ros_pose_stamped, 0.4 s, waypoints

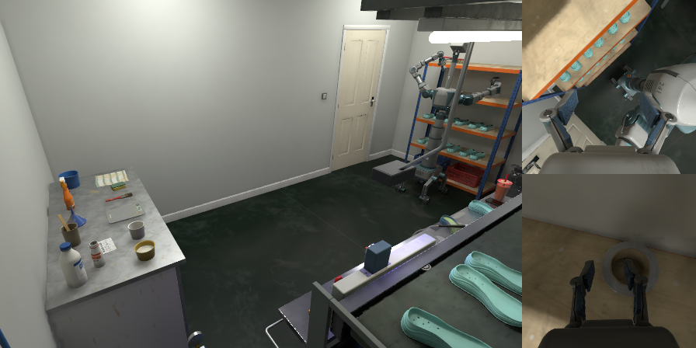R 775 -160 1310, 73 25 -64, 31 -95 -2, 49. L 232 201 1529, 32 -29 -90, -71 -70 -3, 96. Base. Camera -3724 -1816 1972, 49 76 -43, 84 -54 0
right_pose: {position: {x: 0.7755, y: -0.1601, z: 1.3095}, orientation: {x: -0.896, y: -0.138, z: -0.417, w: 0.073}}
right_gripper: {position: 0.0485}
left_pose: {position: {x: 0.2319, y: 0.2006, z: 1.5290}, orientation: {x: 0.898, y: -0.380, z: 0.211, w: 0.073}}
left_gripper: {position: 0.0960}
base: {forward: 0.0000, left: 0.0000, turn_left: 0.000}

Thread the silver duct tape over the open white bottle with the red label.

right_pose: {position: {x: 0.7884, y: -0.1510, z: 1.2714}, orientation: {x: -0.895, y: -0.140, z: -0.416, w: 0.074}}
left_pose: {position: {x: 0.2321, y: 0.2008, z: 1.5289}, orientation: {x: 0.898, y: -0.380, z: 0.211, w: 0.074}}
base: {forward: 0.0000, left: -0.0001, turn_left: 0.000}
